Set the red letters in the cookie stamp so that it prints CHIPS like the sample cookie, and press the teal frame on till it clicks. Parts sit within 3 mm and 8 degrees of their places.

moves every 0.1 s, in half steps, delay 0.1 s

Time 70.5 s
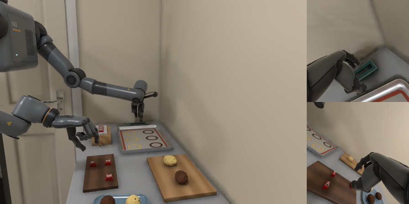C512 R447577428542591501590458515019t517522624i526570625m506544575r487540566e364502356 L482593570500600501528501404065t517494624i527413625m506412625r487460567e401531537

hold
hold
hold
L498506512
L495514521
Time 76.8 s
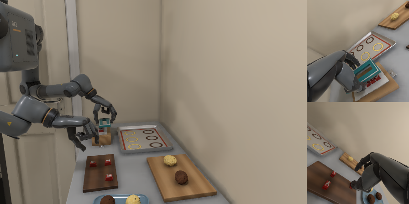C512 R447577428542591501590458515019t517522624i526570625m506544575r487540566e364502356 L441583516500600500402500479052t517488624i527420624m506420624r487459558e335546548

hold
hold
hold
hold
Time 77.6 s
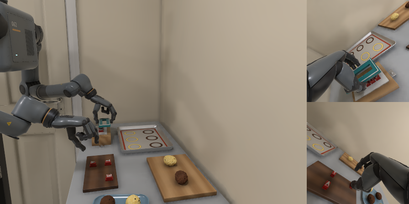C512 R447577428542591501590458515019t517522624i526570625m506544575r487540566e364502356 L441583516500600500402500479052t517488624i527420624m506420624r487459558e335546548

R500496500 L500502500
R500488500e500486500 Le497486504
R500480500e500478500 Le497476504
R500474500e500474500 Le496470501
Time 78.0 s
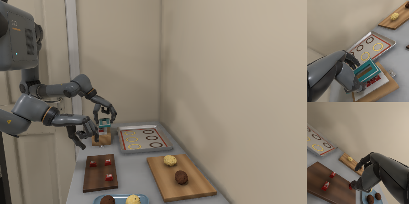C512 R447575428542591501590458515019t517522624i526570625m506544575r487540566e364500356 L441583516500600500402500479052t517488624i527420624m506420624r487459558e335545548

R500470500e500470500 Le496468501
R500466500e500464500 Le498464500
R500464500e500462500 Le498462500
R500460500e500460500 Le498460500
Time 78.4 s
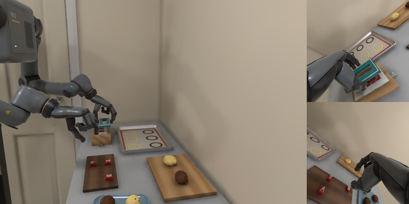C512 R447569428542591501590458515019t517522624i526570625m506544575r487540566e364494356 L441583516500600500402500479052t517488624i527420624m506420624r487459558e335538548

R500460500e500460500 Le498460500
R500462500e500462500 Le500462498
R500464500e500466500 Le500464498
R500468500e498468500 L500498500e500468498
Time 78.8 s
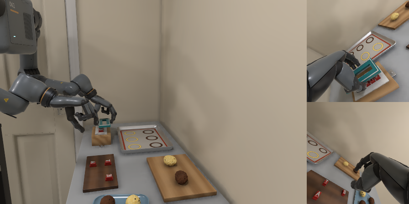C512 R447560428542591501590458515019t517522624i526570625m506544575r487540566e364485356 L441583516500600500402500479052t517488624i527420624m506420624r487459558e335529548

R498474500e500474500 Le500474498
R498480500e500480500 Le502480500
R500484502e500486500 L500498500
hold
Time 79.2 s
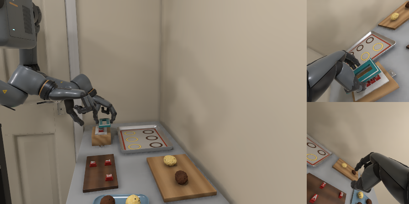C512 R446554428542591501590458515019t517522624i526570625m506544575r487540566e364479356 L441583516500600500402500479052t517488624i527420624m506420624r487459558e335523548

R500498500
hold
hold
L494506501496500510500
L490512500491500521500
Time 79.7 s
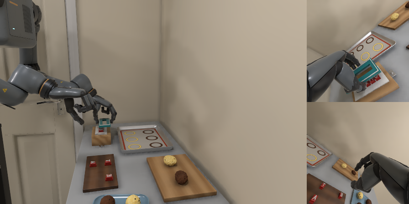C512 R447554428542591501590458515019t517522624i526570625m506544575r487540566e364478356 L441583516500600500402500479052t517488624i527420624m506420624r487459558e336523548

L490512498490500525500
L492510499490500523500
L494510499494502515500
L496510497
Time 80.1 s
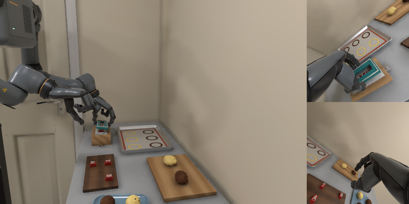C512 R447554428542591501590458515019t517522624i526570625m506544575r487540566e364478356 L438586516484598493404483479052t517488624i527420624m506420624r487459558e339523548

L498506498500500500500
L497502495
L497502495500500498500
L497502495503500494500
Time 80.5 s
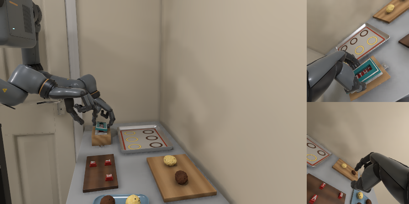C512 R446554428542591501590458515019t517522624i526570625m506544575r487540566e364478356 L438587515482598492404480480052t517488624i527420624m506420624r487459558e340523548

L494504497506500487500
L492506497509500479500
L492506499510500477500
L494504497507500481500
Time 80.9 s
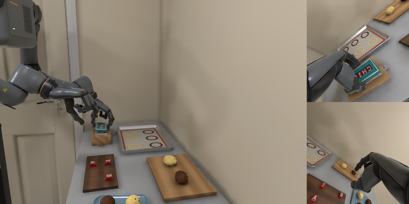C512 R447554428542591501590458515019t517522624i526570625m506544575r487540566e364478356 L437588515491600496403490479052t517488624i527420624m506420624r487459558e336523547

L496504499504500488500
L500502500
hold
hold
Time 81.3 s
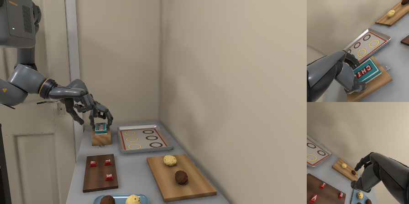C512 R446554428542591501590458515019t517522624i526570625m506544575r487540566e364478356 L437589515501600500402500479052t517488624i527419624m506419624r487459558e332522546

L500500500
L500502502
L500504502
L500506500
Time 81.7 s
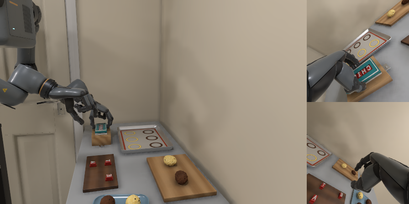C512 R446554428542591501590458515019t517522624i526570625m506544575r487540566e364478356 L437589515500600500402500479052t517488624i527420624m506419624r487459558e333522546

L500506500
L500506500
hold
hold
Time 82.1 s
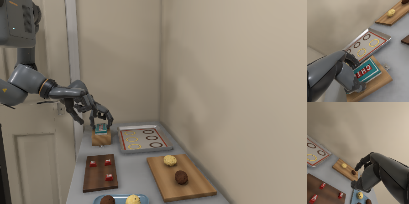C512 R446554428542591501590458515019t517522624i526570625m506544575r487540566e364478356 L437590515501600500402500479052t517488624i527420624m506419624r487459558e333522546

L500500500
L500496500
L500494500
L500492500
hold
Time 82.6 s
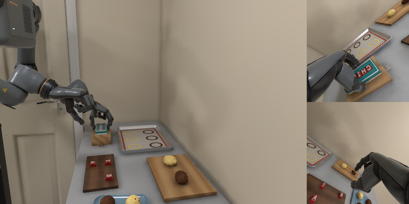C512 R447554428542591501590458515019t517522624i526570625m506544575r487540566e364478356 L437589515500600500402500479052t517488624i527420624m506419624r487459558e333522546

hold
hold
L500502500
L500504500
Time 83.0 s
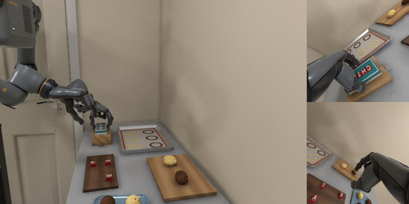C512 R446554428542591501590458515019t517522624i526570625m506544575r487540566e364478356 L437589515500600500402500479052t517488624i527420624m506419624r487459558e332522546

L500504500
L500504500
hold
hold
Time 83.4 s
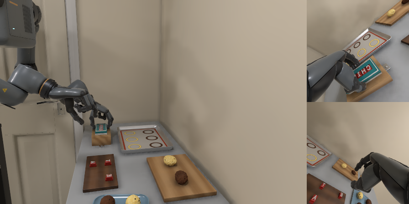C512 R446554428542591501590458515019t517522624i526570625m506544575r487540566e364478356 L437590515500600500402500479052t517488624i527420624m506419624r487459558e333522546

hold
Lt500497500i500502500m500502500
Lt500499500i500499500m500500501
Lt500501500m500499500
Lt500502500i500498500m500498500
Lt500503500i500498500m500498499
Lt500503500i500497500m500497500
Lt500505500i501494500m500494500r500501503
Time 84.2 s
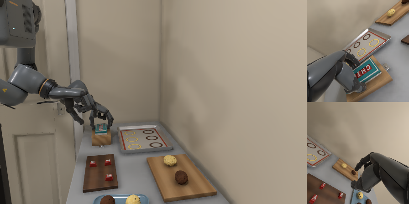C512 R446554428542591501590458515019t517522624i526570625m506544575r487540566e364478356 L437590515500600500402500479056t517490624i527418624m506417625r487459558e333522546

Lr500501505
Lr500501506
Lr500500505
L500492500
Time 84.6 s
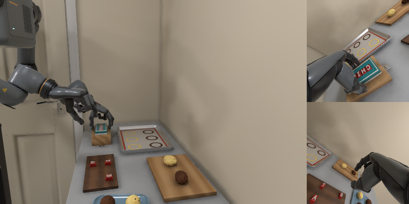C512 R446554428542591501590458515019t517522624i526570625m506544575r487540566e364478356 L437590515500600500402500479066t517495624i527412625m506412625r487460563e333522546

L502478500r500500502
L505460497501498496500e497498506
L511442494498496488500
L525432486494494477500
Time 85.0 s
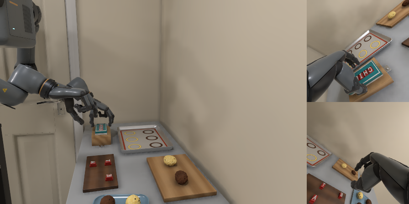C512 R447554428542591501590458515019t517522624i526570625m506544575r487540566e364478356 L437585514502600500402502479067t517495624i527412625m506411625r487460566e332522547

L540432478489492468500
L549440471487490466500
L551452472489492468500e517506495
L540464478492494476500e524504514
